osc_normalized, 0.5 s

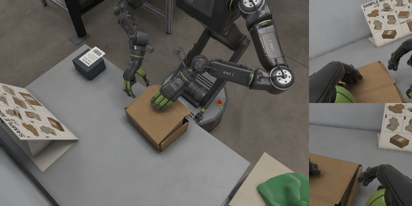R 518 52 880, 2 53 -85, 99 -10 -5, 71, tips 15 4 125, 24 90 125, 6 90 125, -10 40 66, -21 39 60. L 492 156 907, 18 -35 -92, -98 -7 -17, 72, tips 16 -4 125, 21 -90 126, 4 -91 125, -12 -95 122, -27 -89 109. Base. Camera 904 573 1801, -35 -39 -85, -72 70 -2

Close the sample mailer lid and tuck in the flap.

[0.016, 0.029, 0.001, -0.001, 0.006, -0.008, -0.53, 0.000, 0.000, 0.000, 0.000, 0.000, 0.000, 0.000, 0.000, 0.000, 0.000, 0.000, 0.000, 0.000, 0.000, 0.000, 0.000, 0.000, 0.002, 0.000, 0.000, 0.000, -0.51, -0.005, 0.008, -0.007, 0.000, 0.000, 0.000, 0.000, 0.000, 0.000, 0.000, 0.025, 0.000, -0.001, -0.013, -0.001, 0.000, 0.000, 0.000]
